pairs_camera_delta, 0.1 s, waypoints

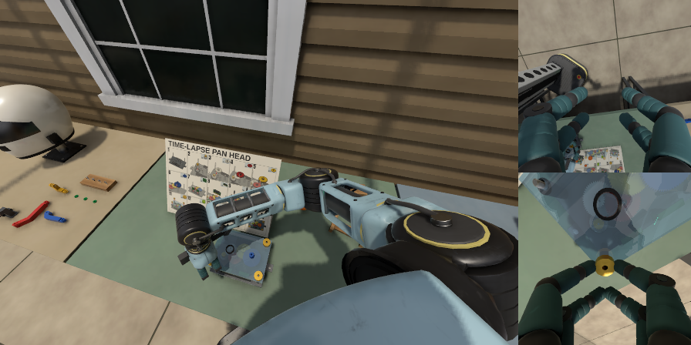R -159 270 546, -8 72 69, 63 57 -53, 18, tips 19 -16 130, 19 17 131, -19 7 127, -19 -5 127. L -500 318 122, 0 67 75, -91 -32 28, 40, tips 19 28 131, 19 -28 131, -19 -28 131, -19 27 131. Base. Head -30 48. Camera 675, 0 -67 -74

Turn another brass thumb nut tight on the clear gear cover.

R: position x=-5 y=-9 z=+7 rotation rx=+0.4 ry=+31.3 rz=+35.3 grip=-14 thumb thumb_x=+0 thumb_y=+11 thumb_z=-3 index index_x=+0 index_y=-20 index_z=-8 middle middle_x=+0 middle_y=-6 middle_z=-3 ring ring_x=+0 ring_y=+6 ring_z=-4 | L: position x=-1 y=+1 z=+0 rotation rx=+0.2 ry=+0.3 rz=+0.3 grip=+1 thumb thumb_x=+0 thumb_y=+0 thumb_z=+0 index index_x=+0 index_y=+0 index_z=+0 middle middle_x=+0 middle_y=+0 middle_z=+0 ring ring_x=+0 ring_y=+1 ring_z=+0 | base forward=-1 left=-1 turn_left=+0.0 | head pan=+0.7 tilt=+0.1
